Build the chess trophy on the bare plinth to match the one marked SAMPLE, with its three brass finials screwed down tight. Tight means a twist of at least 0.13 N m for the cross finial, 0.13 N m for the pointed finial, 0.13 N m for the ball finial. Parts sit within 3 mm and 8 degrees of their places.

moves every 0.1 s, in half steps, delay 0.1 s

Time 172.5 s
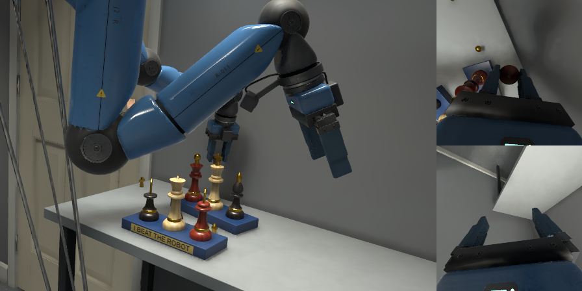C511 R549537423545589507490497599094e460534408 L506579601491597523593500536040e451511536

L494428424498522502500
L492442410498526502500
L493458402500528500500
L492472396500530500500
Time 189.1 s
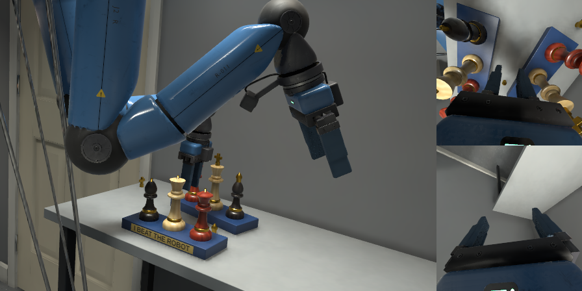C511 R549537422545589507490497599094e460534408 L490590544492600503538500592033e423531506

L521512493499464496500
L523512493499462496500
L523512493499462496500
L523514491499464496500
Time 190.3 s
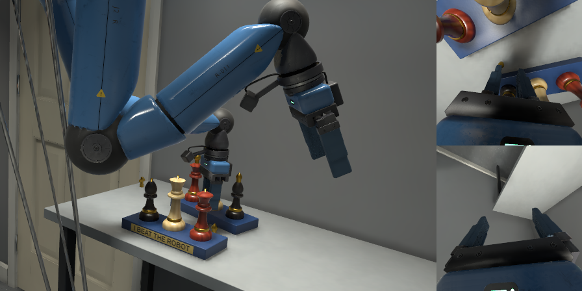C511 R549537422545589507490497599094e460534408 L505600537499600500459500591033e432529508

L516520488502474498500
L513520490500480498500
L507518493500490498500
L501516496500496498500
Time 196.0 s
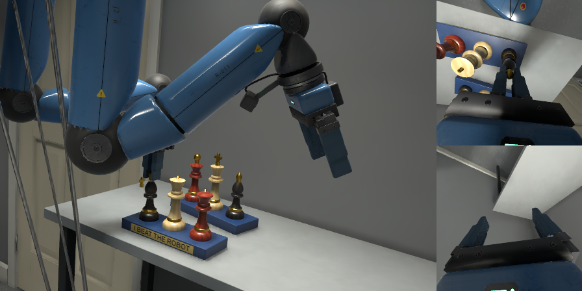C511 R549537422545589507490497599094e460534408 L464581530500600501414500551017e394533491

L500506500
L498506500
L498504500
hold
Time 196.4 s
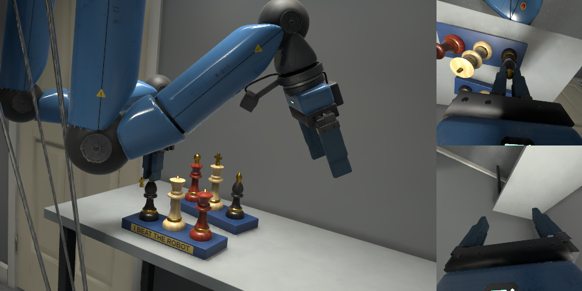C511 R549537422545589507490497599094e460534408 L464582530500600501414500551017e394533491

hold
L498502500
L498500500498504500500
L498500500498528500500
L498500500500558500500
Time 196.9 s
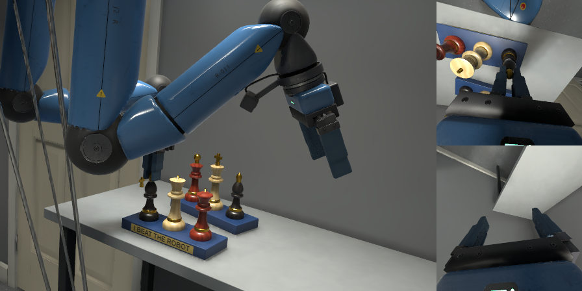C511 R549537422545589507490497599094e460534408 L464582530500600500419500559017e395533491

L498500500500584500500
L498500500500600500500
L498500500500606500500
L498500500500608500500
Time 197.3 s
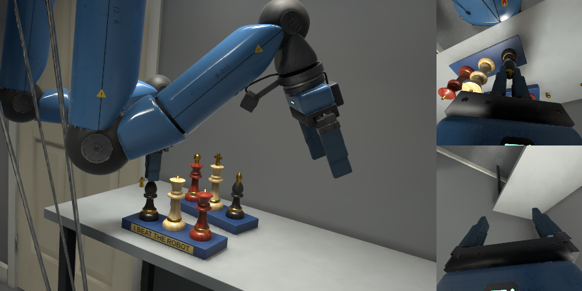C511 R549537422545589507490497599094e460534408 L464582530500600500478500597017e394533491

L498500500500606500500
L498500500500606500500
L498500500500608500500
L498500500500608500500
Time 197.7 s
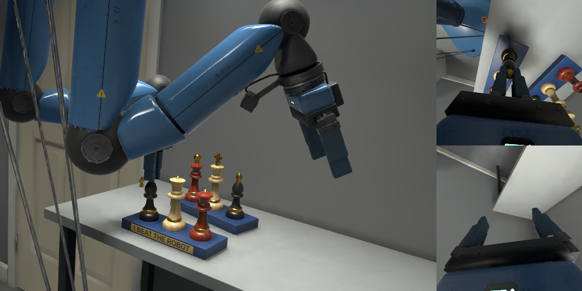C511 R549537422545589507490497599094e460534408 L464582530500600500556500583017e394533491

L498500500500608500500
L498500500500608500500
L498500500500606500500
L498500500500606500500
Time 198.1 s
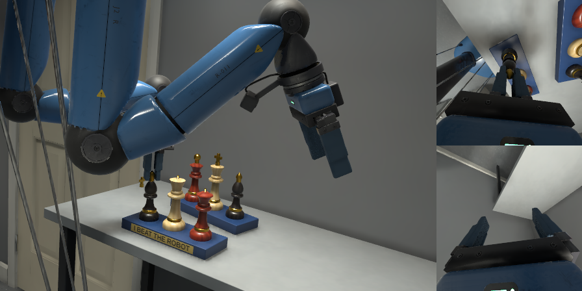C511 R549537422545589507490497599094e460534408 L464582530500600500599500516017e394533491

L498500500500608500500
L498500500500606500500
L498500500500592500500
L500500500500572500513
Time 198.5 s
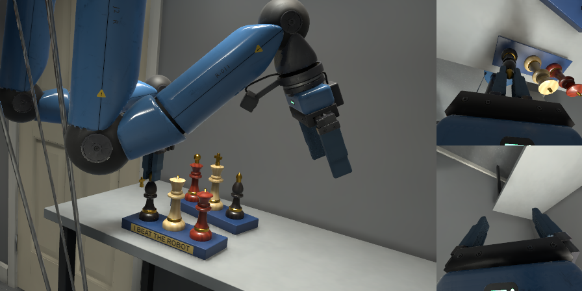C511 R549537422545589507490497599094e460534408 L464582530500600500582500443017e394533491

L500500500500544500500
L500500500500520500500
hold
hold
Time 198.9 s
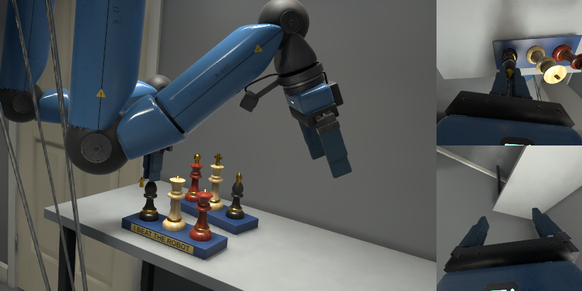C511 R549537422545589507490497599094e460534408 L464582530500600500568500427030e395533491

L500500500500500500500
hold
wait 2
L500500500500472500500
L500500500500440500500
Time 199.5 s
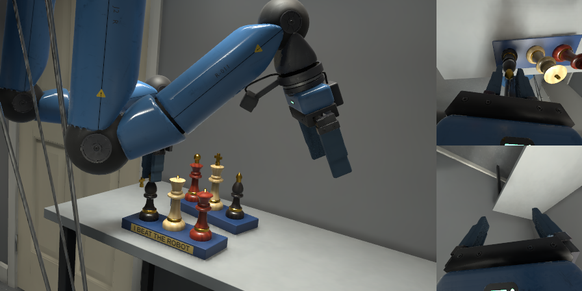C511 R549537422545589507490497599094e460534408 L464582530500600500570500429030e395533491

L500500500500418500500
L500498500500404500500
L500498500500398500500
L500500500500398500500
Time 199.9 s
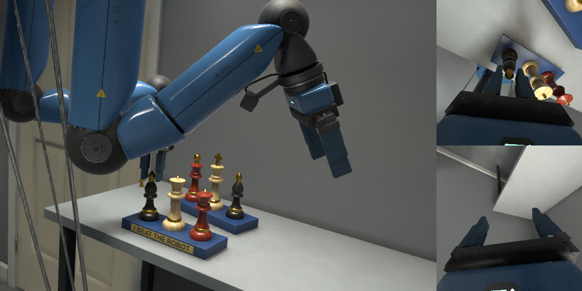C511 R549537422545589507490497599094e460534408 L464582530500600500600500495030e395533491

L500500500500398500500
L498500500500398500500
L500500500500396500500
L500500500500396500500
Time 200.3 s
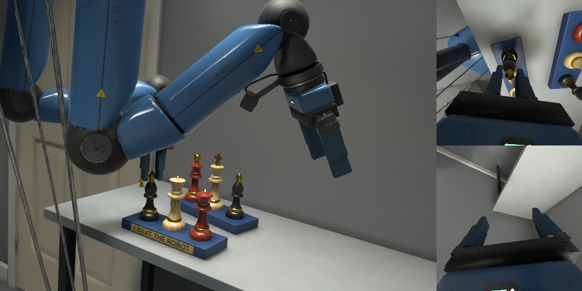C511 R549537422545589507490497599094e460534408 L464582530500600500580500560030e394533491

L500500500500398500500
L500498500500398500500
L500498500500398500500
L500500500500398500500
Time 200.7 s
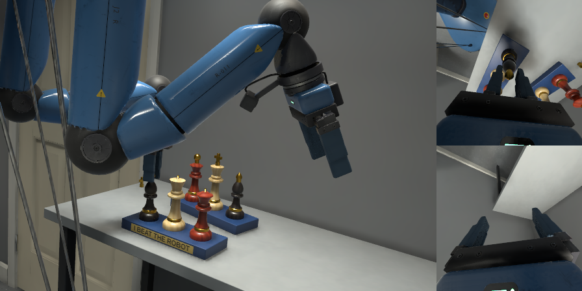C511 R549537422545589507490497599094e460534408 L464582530500600500505500600030e394533491

L500500500500398500500
L500500500500396500500
L500500500500396500500
L500500500500398500500
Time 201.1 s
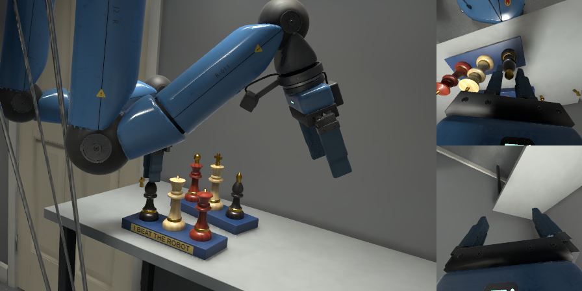C511 R549537422545589507490497599094e460534408 L464582530500600501432500574030e394533491

L500500500500398500500
L500498500500398500500
L500498500500396500500
L500500500500396498500
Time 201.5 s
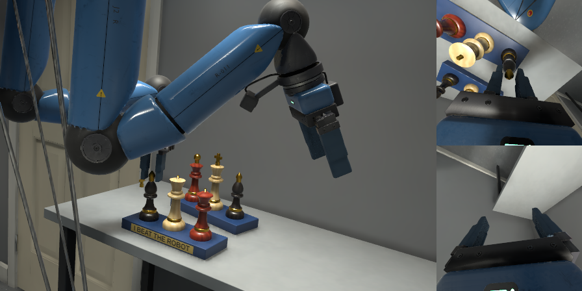C511 R549537422545589507490497599094e460534408 L464582530500600501401499515030e395533492

L498500500500398498500
L498500500500398500500
L500500500500396500500
L500500500500400500500
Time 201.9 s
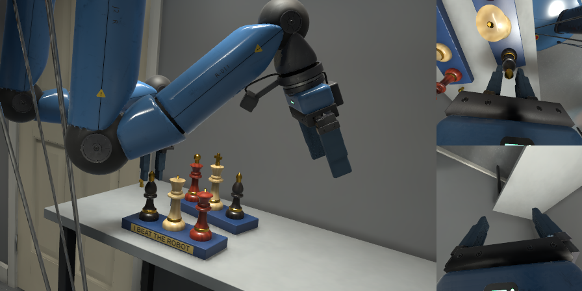C511 R549537422545589507490497599094e460534408 L464582530500600500426500432030e394533491

L500500500500412500500
L500498500500430500500
L500498500500462500500
L500500500500488500500
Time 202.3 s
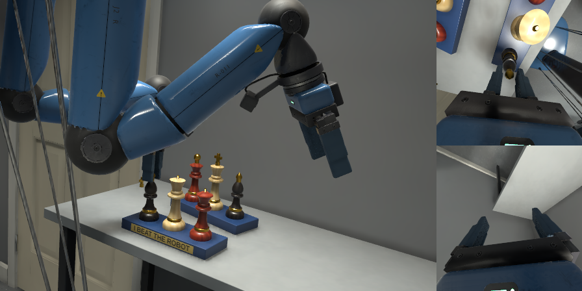C511 R549537422545589507490497599094e460534408 L464582530500600500468500405030e395533491

hold
L500500500500500500470
hold
hold
hold
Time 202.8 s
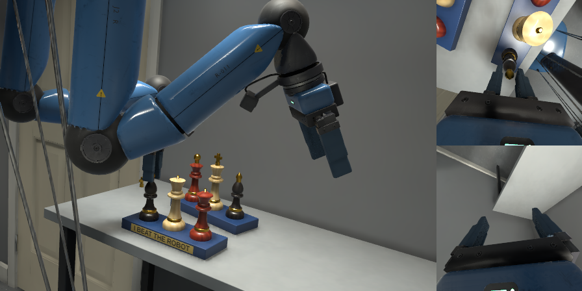C511 R549537422545589507490497599094e460534408 L464582530500600500470500405017e395533492

hold
hold
L500500500500506500500
L500500500500528500500
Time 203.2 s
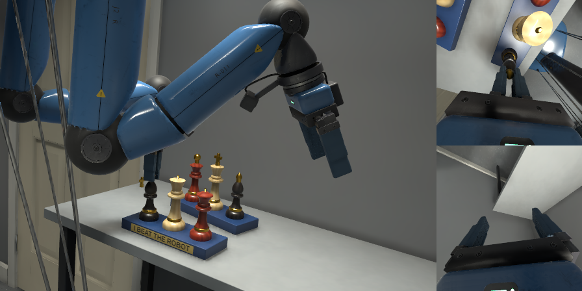C511 R549537422545589507490497599094e460534408 L464582530500600500469500405017e395533492

L500500500500556500500
L500500500500580500500
L500500500500594500500
L500500500500600500500
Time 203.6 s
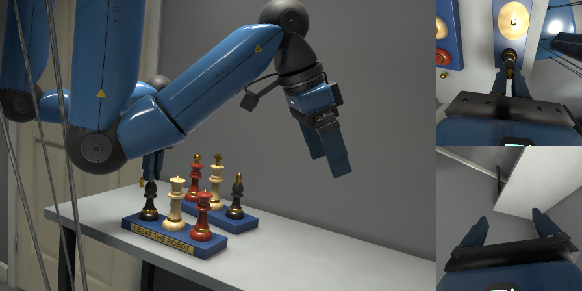C511 R549537422545589507490497599094e460534408 L464582530500600500422500437017e395533492

L500500500500602500500
L500500500500604500500
L500500498500602500500
L500500498500602500500
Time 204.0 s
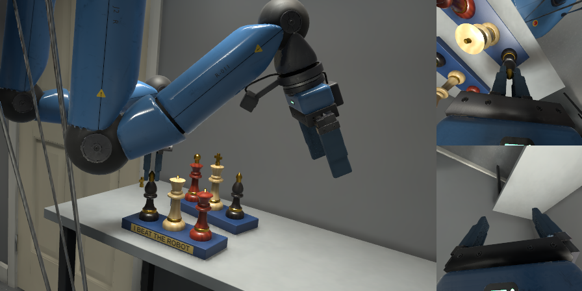C511 R549537422545589507490497599094e460534408 L464582530500600501400500500017e395533492

L500500498500602500500
L498500498500602500500
L498500498500602500500
L498500498500602500500
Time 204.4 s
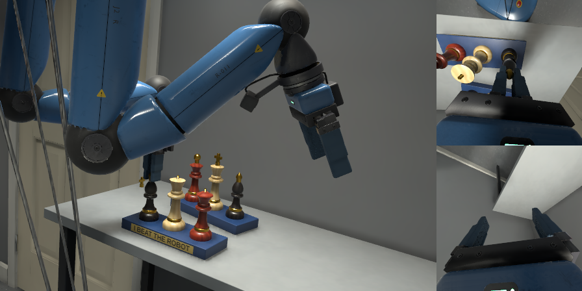C511 R549537422545589507490497599094e460534408 L464582530500600501436500577017e394533491

L498500500498602500500
L498500500500602500500
L498500500500602500500
L498500500500602500500
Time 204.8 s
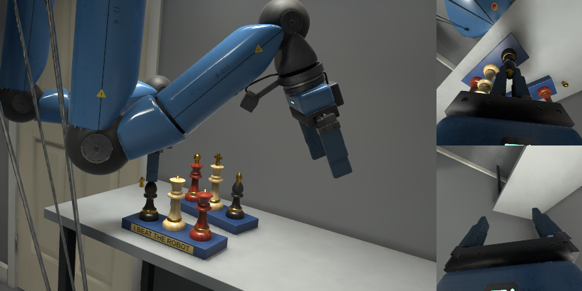C511 R549537422545589507490497599094e460534408 L464582530501600500509500600017e394533491

L498500500500602500500
L498500500500602500500
L498500500500602500500
L498500500500602500500
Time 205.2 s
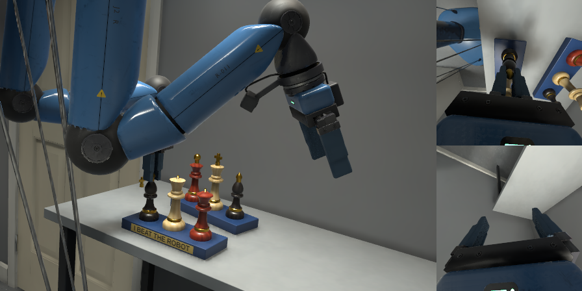C511 R549537422545589507490497599094e460534408 L464582530500600500576500564017e394533491

L498500500500602500500
L498500500500602500500
L498500502500604500500
L498500502500604500500
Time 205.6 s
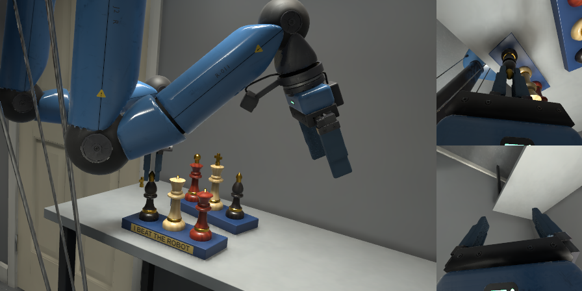C511 R549537422545589507490497599094e460534408 L464582530500600499600500502017e395533491

L498500502500598500500
L498500502500586500500
L500500502500570500513
L500500502500544500500
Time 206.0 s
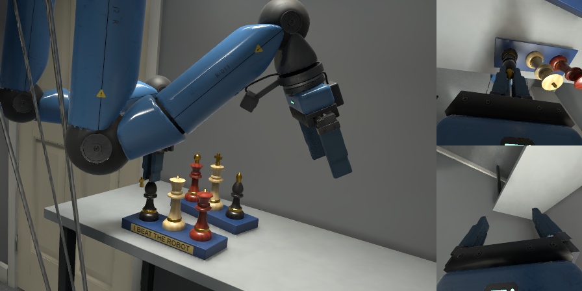C511 R549537422545589507490497599094e460534408 L464582530500600500574500433017e395533492

L500500502500518500500
L500500500
L500500500500500500500
hold
hold
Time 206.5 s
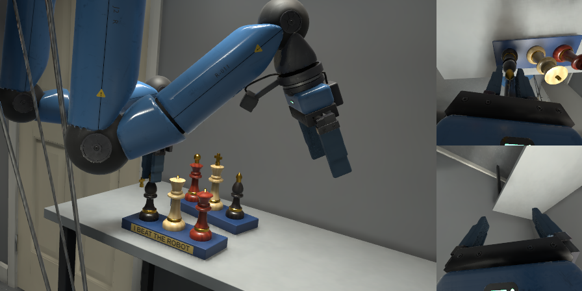C511 R549537422545589507490497599094e460534408 L464583530499600500568500427030e395533492

hold
hold
L500498500500472500500
L500498500500442500500
L500500500500420500500
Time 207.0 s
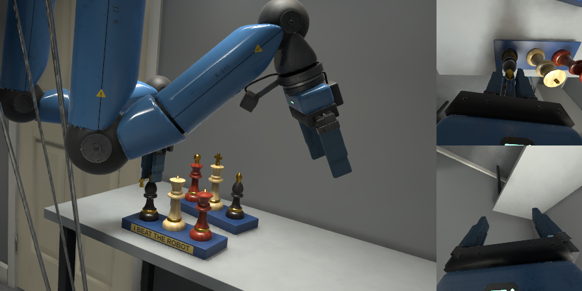C511 R549537422545589507490497599094e460534408 L464582530500600500578500438030e395533492

L500500498500404500500
L500500498500398500500
L500500500500396500500
L500500500500396500500
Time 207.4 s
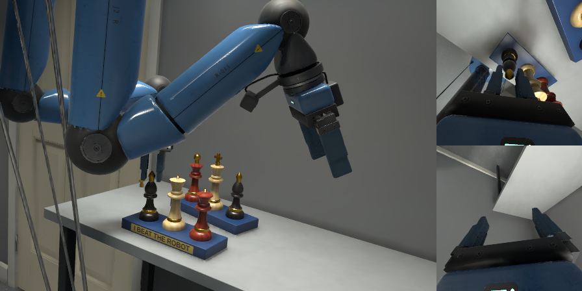C511 R549537422545589507490497599094e460534408 L464582530500600499600500505030e395533491

L500500500500398500500
L500498500500398500500
L500498500500398500500
L500500500500398502500
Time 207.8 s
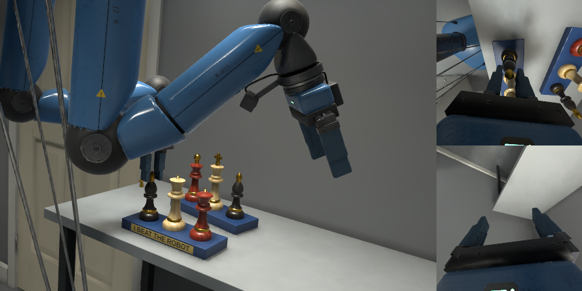C511 R549537422545589507490497599094e460534408 L464582530501600500559500580030e394533491

L500500500500398502500
L500500500500396500500
L500500500500396500500
L500500500500398500500
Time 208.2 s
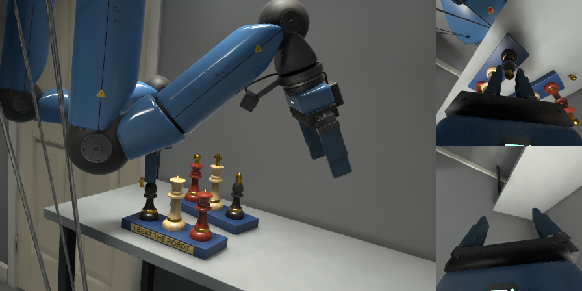C511 R549537422545589507490497599094e460534408 L464582530500600500485500599030e394533491

L500500500500398500500
L500500500500398500500
L500498500500398500500
L500498500500396500500
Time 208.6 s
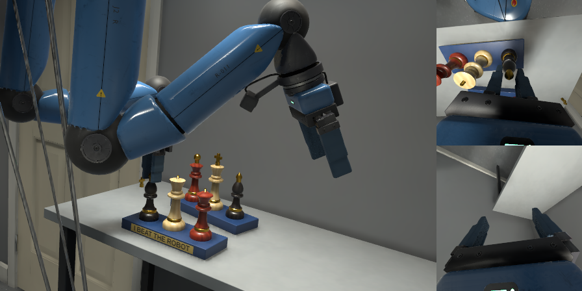C511 R549537422545589507490497599094e460534408 L464582530500600500420500560030e394533491

L500500500500396500500
L498500500500396500500
L498500500500398500500
L500500500500398500500
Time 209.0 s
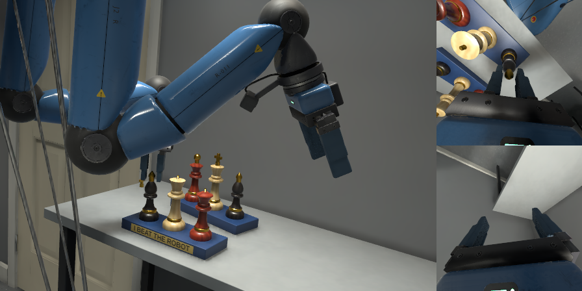C511 R549537422545589507490497599094e460534408 L464582530500600500401500485030e394533491

L500500500500398500500
L500498500500398500500
L500500500500398500500
L500500500500412500500
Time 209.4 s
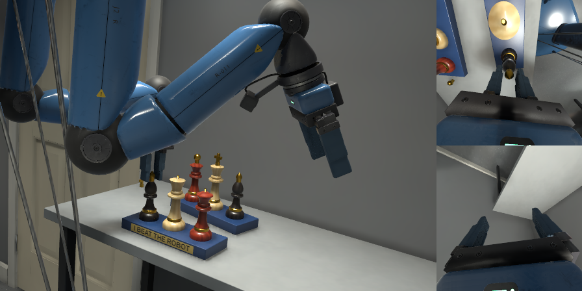C511 R549537422545589507490497599094e460534408 L464582530500600500440500420030e395533492

L500500500500432500500
L500498500502460500500
hold
hold
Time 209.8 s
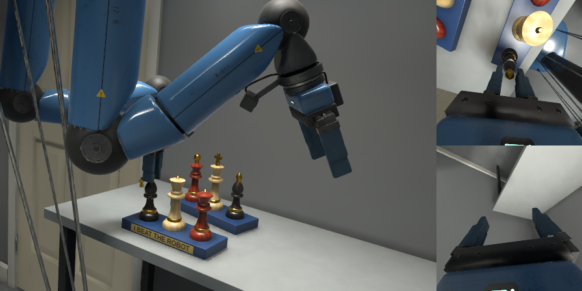C511 R549537422545589507490497599094e460534408 L464582530500600500470500405030e395533491

L500500500500500500470
hold
hold
hold
L500500500
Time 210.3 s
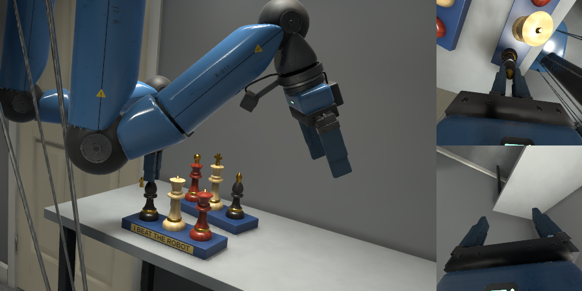C511 R549537422545589507490497599094e460534408 L464582530500600500470500405017e395533491

hold
L500500500500506500500
L500500500500528500500
L500500500500556500500
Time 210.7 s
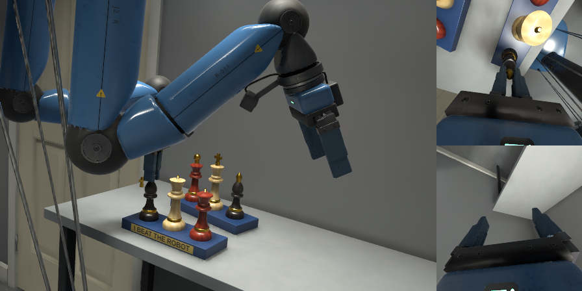C511 R549537422545589507490497599094e460534408 L464582530500600500465500406017e395533491

L500500500500580500500
L500500500500594500500
L500500500500600500500
L500500500500602500500
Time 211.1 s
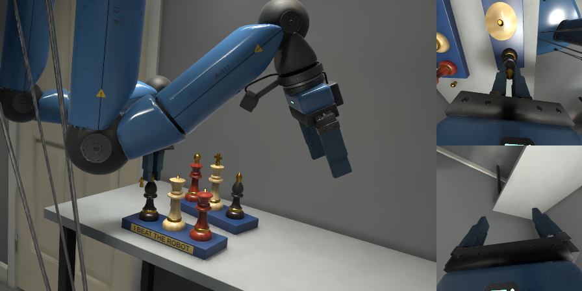C511 R549537422545589507490497599094e460534408 L464582530500600501417500444017e394533491

L500500500500604500500
L500500500500604500500
L500500500500602500500
L500500500500602500500
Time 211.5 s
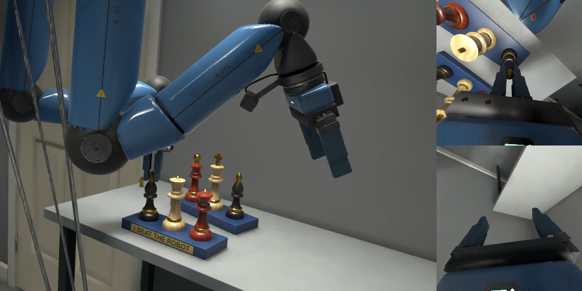C511 R549537422545589507490497599094e460534408 L464582530500600501402500519017e394533491

L498500498500602500500
L498500500500602500500
L498500500500602500500
L498500500500602500500
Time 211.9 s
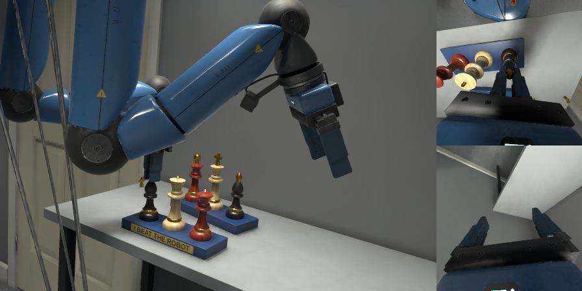C511 R549537422545589507490497599094e460534408 L464583530501600500452500588017e394533491

L498500500500602500500
L498500500500602500500
L498500500500602500500
L498500500500602500500
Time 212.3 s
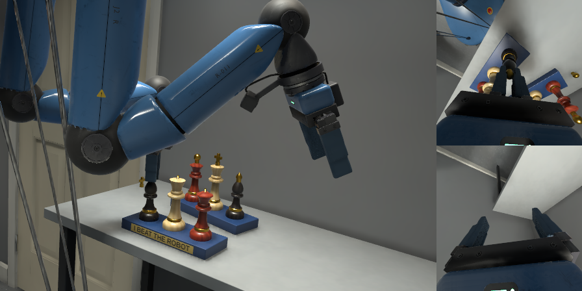C511 R549537422545589507490497599094e460534408 L464583530501600500528500596017e394533491

L498500500500602500500
L498500500500604500500
L498500500500604500500
L498500500500602500500
